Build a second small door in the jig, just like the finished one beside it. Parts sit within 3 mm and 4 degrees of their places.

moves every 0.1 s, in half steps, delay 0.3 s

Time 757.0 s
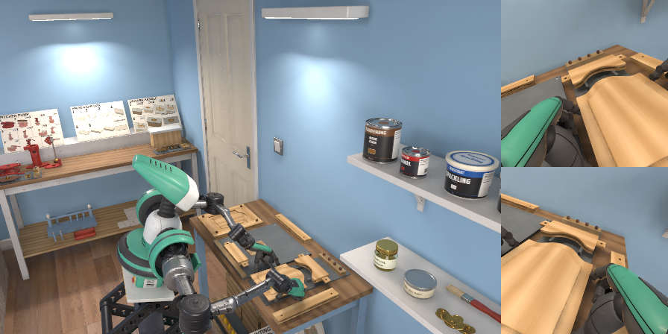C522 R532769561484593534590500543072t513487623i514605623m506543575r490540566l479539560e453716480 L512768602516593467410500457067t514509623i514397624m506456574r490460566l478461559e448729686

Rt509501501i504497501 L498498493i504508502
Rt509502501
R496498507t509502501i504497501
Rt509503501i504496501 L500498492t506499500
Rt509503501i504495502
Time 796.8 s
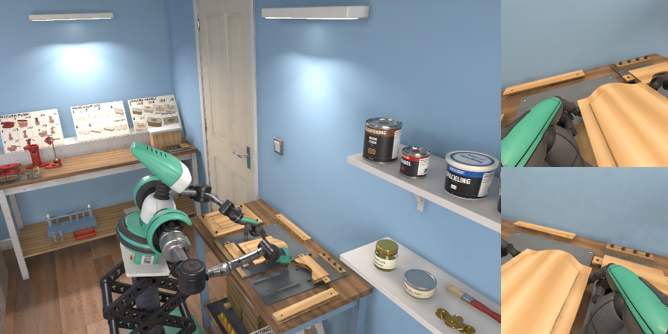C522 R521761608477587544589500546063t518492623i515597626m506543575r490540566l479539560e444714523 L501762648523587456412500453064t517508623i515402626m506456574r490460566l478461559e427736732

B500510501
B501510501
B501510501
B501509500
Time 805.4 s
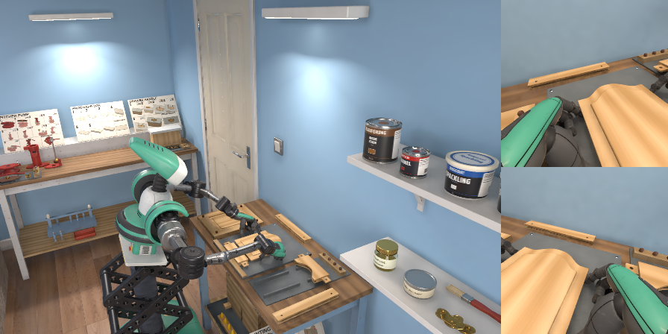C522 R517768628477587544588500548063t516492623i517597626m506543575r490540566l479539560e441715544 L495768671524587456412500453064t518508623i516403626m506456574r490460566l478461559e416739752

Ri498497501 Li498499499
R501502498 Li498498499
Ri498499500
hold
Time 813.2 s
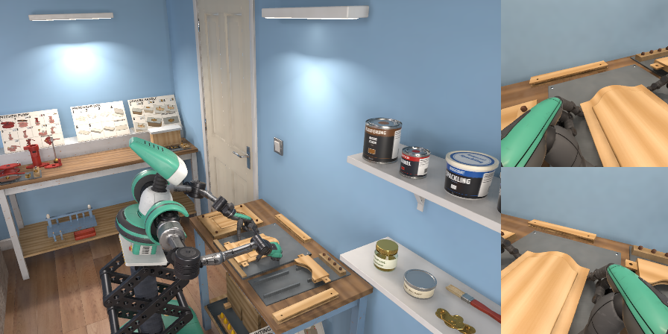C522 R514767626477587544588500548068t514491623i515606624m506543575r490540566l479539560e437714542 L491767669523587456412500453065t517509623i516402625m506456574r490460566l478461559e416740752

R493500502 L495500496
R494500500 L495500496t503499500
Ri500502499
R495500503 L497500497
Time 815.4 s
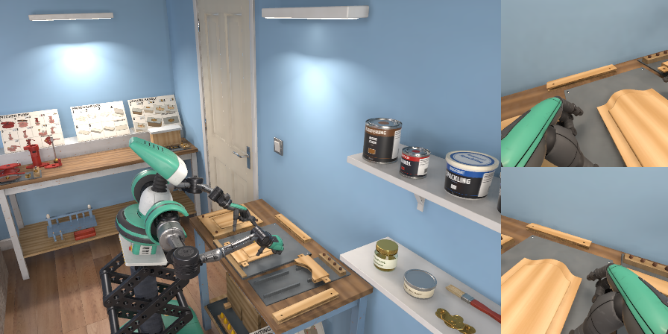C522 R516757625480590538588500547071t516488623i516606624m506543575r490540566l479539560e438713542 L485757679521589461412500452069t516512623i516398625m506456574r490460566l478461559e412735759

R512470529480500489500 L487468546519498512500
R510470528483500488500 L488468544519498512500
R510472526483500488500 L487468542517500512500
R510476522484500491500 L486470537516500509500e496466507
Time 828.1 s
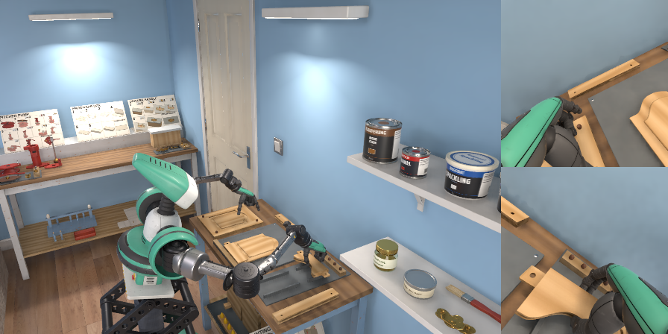C522 R562759603500600500590500544040t515519624i523573625m507574625r490543556l478542551e491718522 L491746696505596474412492452072t515512623i515394624m506456574r490460566l478461559e391721728

R477496552502498499500
R475496558502498499500 L498500499
R474496557504500499500
R474496555505500497500e508496529
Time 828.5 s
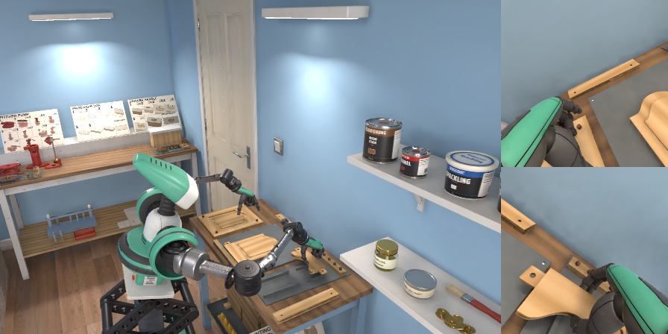C522 R560759609501600502590499544040t515519624i523573625m507574625r490543556l478542551e493718525 L491746696505596474412492452072t515512623i515394624m506456574r490460566l478461559e391722728

R474498555505498497500
R474496557
R472500556
R474500557502500499500
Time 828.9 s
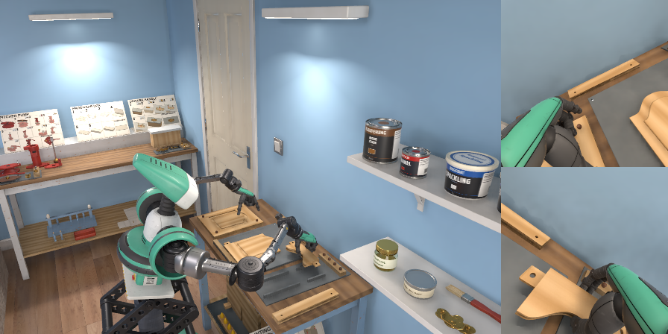C522 R555758620501600504589497545040t515519624i523573625m507574625r490543556l478542551e495718531 L491746696505596474412492452072t515512623i515394624m506456574r490460566l478461559e391722728

R474502557502498499500
R474502557e506496545
R473500559
R475500559
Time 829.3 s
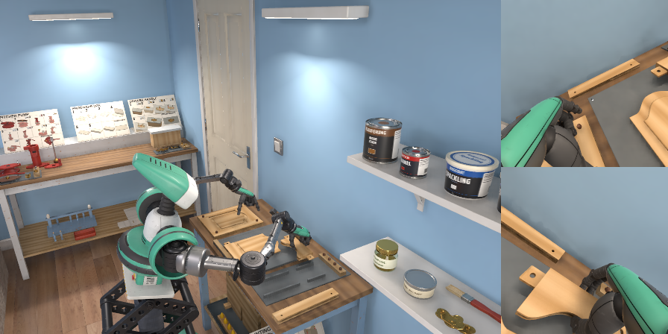C522 R550758634503600506589495546040t515519624i523573625m507574625r490543556l478542551e497718540 L491746696505596474412492452072t515512623i515394624m506456574r490460566l478461559e390722728

R473504559
R474504557500498500500
R474504555
R476506547e496496543
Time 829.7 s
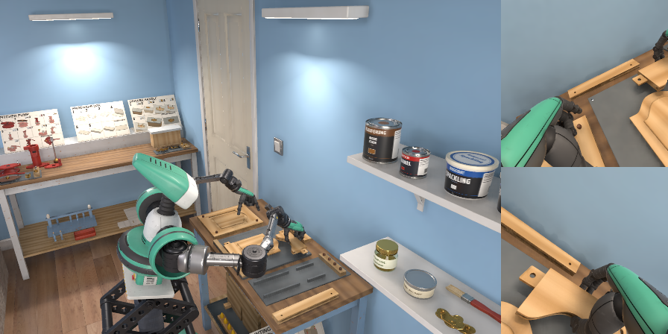C522 R545759646503600506588495546040t515519624i523573625m507574625r490543556l478542551e498718550 L491746696505596474412492452072t515512623i515394624m506456574r490460566l478461559e391722728

R480510540
R485512531
R488516521
R492516514
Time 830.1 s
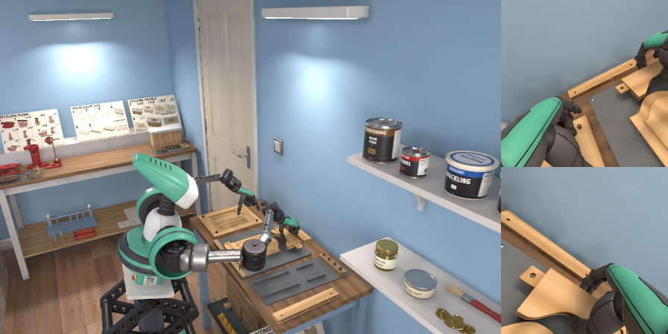C522 R539761659502600506588495547040t515519624i523573625m507574625r490543556l478542551e498719560 L491746696505596474412492452072t515512623i515394624m506456574r490460566l478461559e391722728

R493512510
hold
R498500501
hold
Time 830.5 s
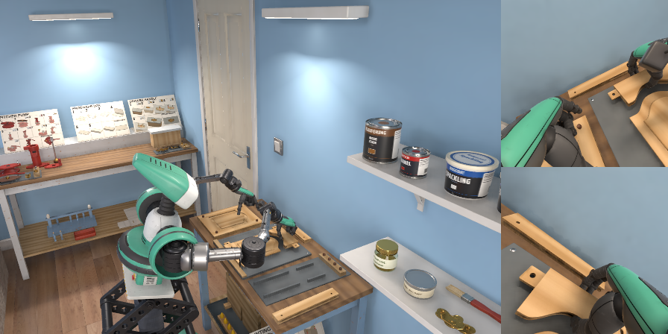C522 R537764664503600506588495547040t515519624i523573625m507574625r490543556l478542551e497720565 L491746696505596474412492452072t515512623i515394624m506456574r490460566l478461559e391722728

hold
R500498500t503520496i500490498m499491498
hold
hold
hold
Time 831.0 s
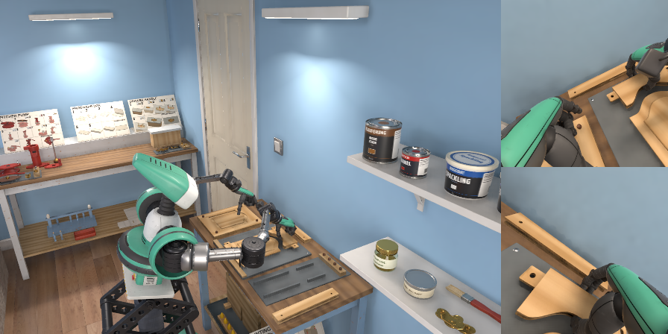C522 R536765665503600506588495547040t515519624i523573625m507574625r490543556l478542551e497720566 L491746696505596474412492452072t515512623i515394624m506456574r490460566l478461559e390722728

hold
hold
hold
hold
hold
hold
Rt501520496
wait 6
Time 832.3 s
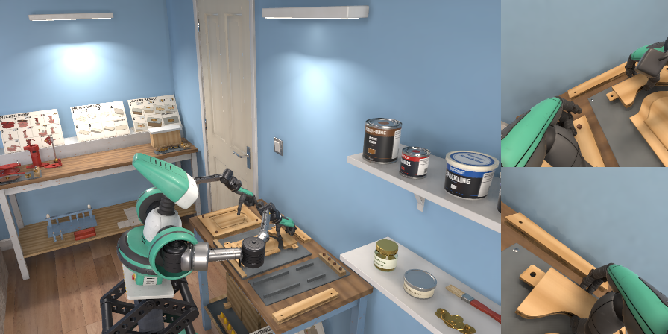C522 R536765665503600506588495547040t516519624i524573625m506573625r490543556l478542551e497720566 L491746696505596474412492452072t515512623i515394624m506456574r490460566l478461559e390722728

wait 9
R498500499
R498502499
R498504499
R498504499501500498500
R498504501
R498504499t500519496
R498502499
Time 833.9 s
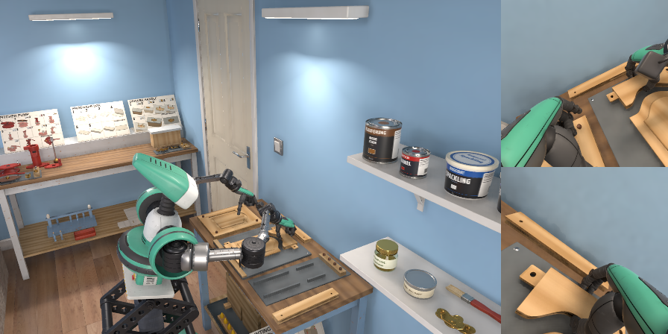C522 R536766665503600506588495547040t516519624i524573625m506573625r490543556l478542551e497721566 L491746696505596474412492452072t515512623i515394624m506456574r490460566l478461559e390722728

R498500499
R498500499
hold
hold
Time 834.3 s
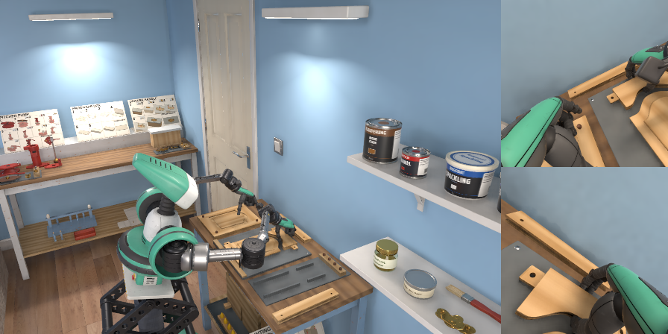C522 R536767665504600507588494547039t515519624i524573625m506573625r490543556l478542551e497721566 L491746696505596474412492452072t515512623i515394624m506456574r490460566l478461559e390722728

Rt501513498i499493499m500494499
Rt500503500i500498500m500499500
Rt500499500i500501500m500501500
Rt500499500i500501500m500501500
Rt500498500i500502500m500502500
Rt500498500i500502500m500502500
Rt500493500i500507500m500507500r500499502l500499501
Rt500492500r500497504l501497503
Rt500492500r500499505l500499504
Rr500499503l501499503
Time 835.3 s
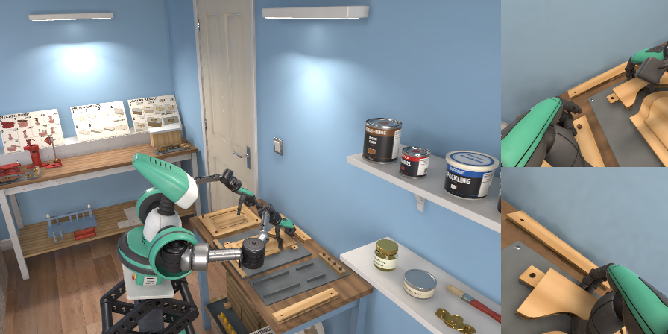C522 R536767665503600506588494547044t515517624i524576626m506576626r490543556l478542551e497721566 L491746696505596474412492452072t515512623i515394624m506456574r490460566l478461559e390722728

Ri499500500r499501504l501499506
hold
Rr500501503
Rt500499500r500500502
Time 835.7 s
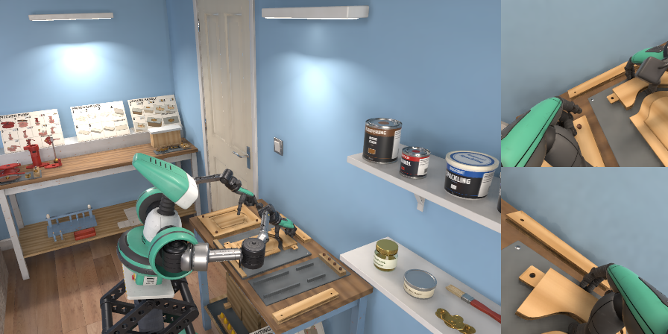C522 R536767665503600506588494547058t515509624i524582626m506582626r490541560l478540554e497721566 L491746696505596474412492452072t515512623i515394624m506456574r490460566l478461559e390722728

hold
Rr500499501
Rt501500500
R500498500t500501500r500499501
R498490499
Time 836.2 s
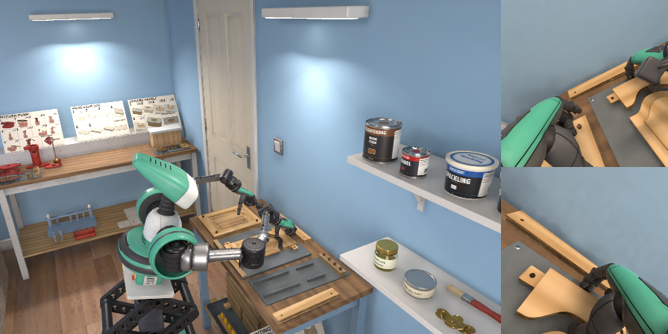C522 R536767665503600506588494547058t515509624i523582626m506583626r490541565l479539559e497721566 L491746696505596474412492452072t515512623i515394624m506456574r490460566l478461559e390722728

R499482498
R500476492t500502500
R500474485
R502474480
R502476478
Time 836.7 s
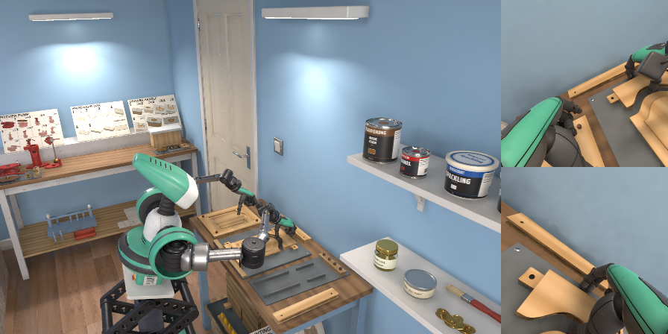C522 R536764665503600506588494547058t515510624i523582626m506583626r490540566l479539559e497721566 L491746696505596474412492452072t515512623i515394624m506456574r490460566l478461559e390722728

R501482482
R499488487500498500500
R500494494
hold
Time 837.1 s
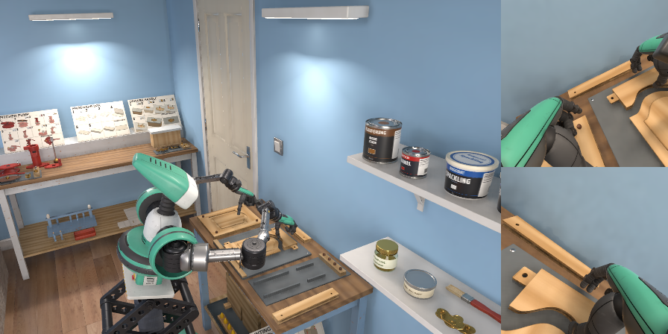C522 R536759661504600507588494547056t515511624i523582626m506583626r490540566l479539559e498719562 L491746696505596474412492452072t515512623i515394624m506456574r490460566l478461559e390722728

R500498500
hold
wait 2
Ri500501500m500499499
Rt500495501i499507501m499491497
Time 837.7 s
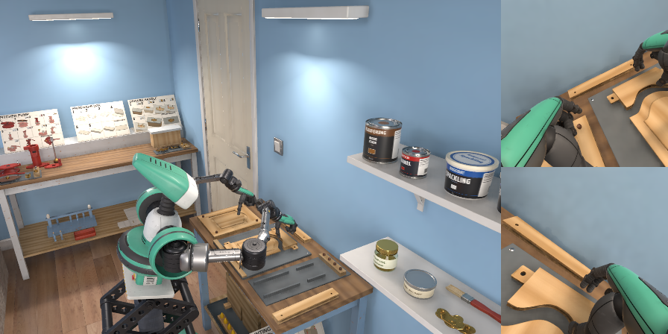C522 R536758660504600507588494548056t515511624i523582626m506583626r490540566l479539559e498718560 L491746696505596474412492452072t515512623i515394624m506456574r490460566l478461559e390722728

Rt500487501i496515501m499473482
Rt500481499i495519499m499465464
Rt500482498i494516497m500473459
Ri495508497m501488469
hold
Rm501500493
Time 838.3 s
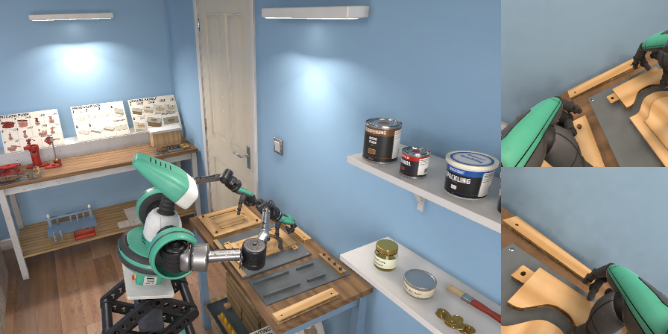C522 R536758660504600507588494548062t515499625i520597626m505555607r490540566l479539559e498718560 L491746696505596474412492452072t515512623i515394624m506456574r490460566l478461559e390722728

Rm500500497
hold
hold
R501500498501500502500 L507502496
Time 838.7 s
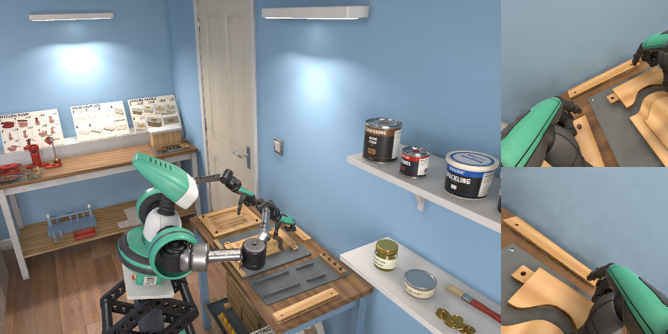C522 R536758660504600507588494548071t515488623i515605624m506544576r490540566l479539559e498718560 L491746696505596474412492452072t515512623i515394624m506456574r490460566l478461559e390722728

R502498494501500504500 L517504492498500501500
R505498491502502509500 L528506489495500503500
R508496488505502512500e501496488 L537510486495500503500
R508498486506500514500 L543512481495500503500
R509496484506500516500 L547512480495498503500
